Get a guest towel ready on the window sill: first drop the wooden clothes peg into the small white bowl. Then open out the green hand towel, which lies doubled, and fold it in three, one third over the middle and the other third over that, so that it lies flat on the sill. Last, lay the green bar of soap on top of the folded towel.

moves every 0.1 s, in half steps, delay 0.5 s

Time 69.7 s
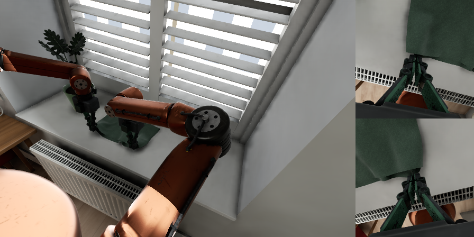C541 R467657378499600499592500460003e529568318 L412657402500600498594500465002e333569375

R511364459504500501500 L502364462504500499500e494458473
R511366457506500500500 L503366458506500498500e496458472
R512370453509500502500 L502370456507500496500e494460471
R513370451509500504500e523470442 L503370453506500492500e491472476
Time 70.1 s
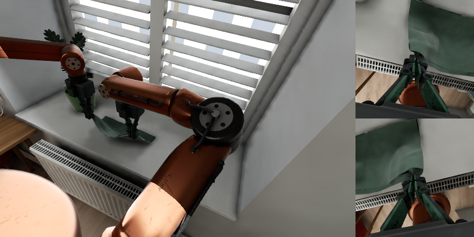C541 R468635375500600500592500461003e529557311 L412635400500600500592500461002e330562371

R516370446509500510500e534486443 L502370449504500486500e486482481
R518372445510500514500 L502372449503500482500
R519374443511500518500 L503376445500500479500
R517376437512500520500e538498435 L503376439500502477500e485492485
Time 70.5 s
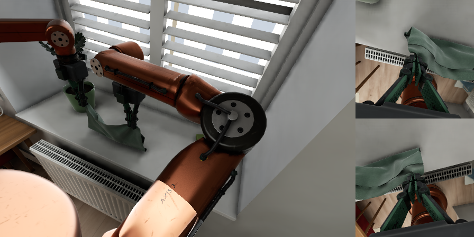C541 R470613369500600503592501461002e531548301 L413612394502600502592499461002e329555366

R518380432512500520500e539506441 L503380437499502475500
R521390434511500518500e534504443 L503390439500502477500e491494490
R517408443510500514500 L503408445501500481500e498494494
R512428455509498510500 L504428455500500485500
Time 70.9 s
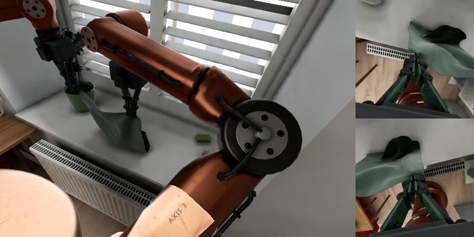C541 R472591361495599509592508462002e536544291 L413591387509599505592494461002e327551362

R507458473 L503458472
R502480487503500503500 L501480487499500496500
R500494494501500502500
hold
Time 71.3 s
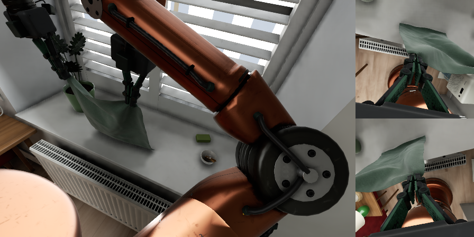C541 R476571350484597517590521463002e542544280 L414571377522597505590482460002e324549359

hold
R500500500
R500498500
hold
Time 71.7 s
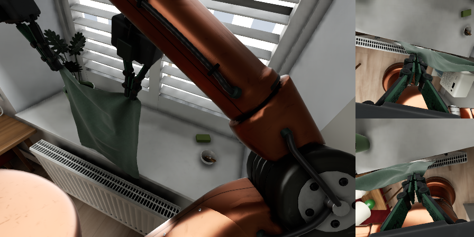C541 R477562345480596521590526464002e544543275 L414562371528596506589476460002e324549359

hold
hold
hold
hold
